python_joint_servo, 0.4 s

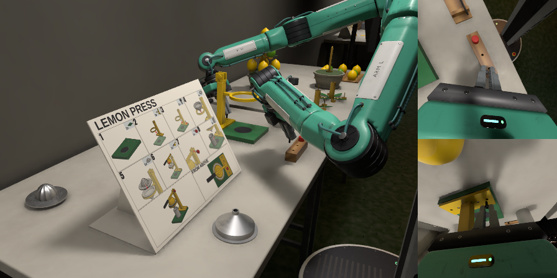R joints 67 1 -85 32 -84 93 46, 648 -29 60, -49 15 -86, -28 -96 0, 9. L joints 13 40 -36 119 70 -98 -79, 353 168 82, -33 -37 -87, -76 65 2, 9. Torso joints 800. Base. Camera 158 1221 500, 38 -84 -39, -91 -41 0
right.servo_j([1.170, 0.012, -1.489, 0.558, -1.457, 1.630, 0.806])
right.gripper.move(0.009)
left.servo_j([0.221, 0.698, -0.629, 2.078, 1.227, -1.703, -1.379])
left.gripper.move(0.009)
torso.move(0.800)
base.move(0.000, 0.000, 0.000)

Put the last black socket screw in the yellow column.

right.gripper.move(0.000)
left.servo_j([0.352, 0.599, -0.566, 1.992, 1.120, -1.739, -1.005])
left.gripper.move(0.000)
